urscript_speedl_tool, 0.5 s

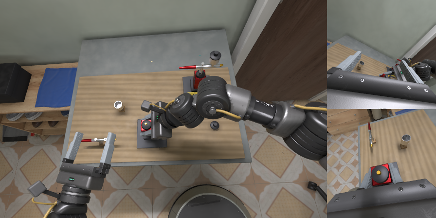R -113 580 152, -70 72 -2, -3 0 100, 40. L -219 436 89, 14 7 99, 93 -36 -11, 110. Camera 683, -7 93 35, 100 8 0

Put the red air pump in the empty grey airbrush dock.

speedl(in_tool([-0.014, 0.000, 0.014, 0.00, 0.00, 0.00]), a=5) # right
rq_move(102) # right
speedl(in_tool([0.000, 0.000, 0.000, 0.00, 0.00, 0.00]), a=5) # left
rq_move(0) # left
